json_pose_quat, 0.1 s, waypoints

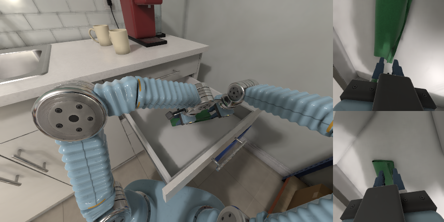R 503 -156 673, 38 17 -91, -83 -37 -41, 25. L 427 17 673, 31 29 -90, -83 -37 -41, 26. Camera 53 13 1092, 71 12 -69, 17 -99 0
{"right": {"position": [0.503, -0.156, 0.673], "rotation": [0.177, -0.819, 0.533, -0.116], "gripper": 0.025}, "left": {"position": [0.427, 0.017, 0.673], "rotation": [0.213, -0.826, 0.519, -0.055], "gripper": 0.026}}

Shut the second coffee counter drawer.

{"right": {"position": [0.501, -0.157, 0.699], "rotation": [0.076, -0.834, 0.544, -0.049]}, "left": {"position": [0.426, 0.017, 0.701], "rotation": [0.113, -0.836, 0.536, 0.012]}}
